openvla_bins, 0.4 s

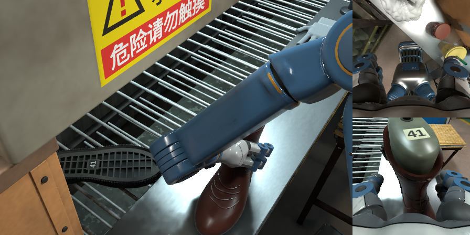R 129 46 745, 59 -8 81, 72 50 -48, 101, tips 0 -63 116, 15 61 118, -15 61 118. L -224 340 153, -2 71 71, -14 -70 70, 115, tips 0 72 116, 15 -71 117, -15 -71 117. Camera 682, 2 -71 -71

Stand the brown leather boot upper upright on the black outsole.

130 126 132 129 129 128 197 128 132 128 128 124 128 128 124 128 128 128 128 128 128 128 255 128 128 128 128 128 128 128 128 128
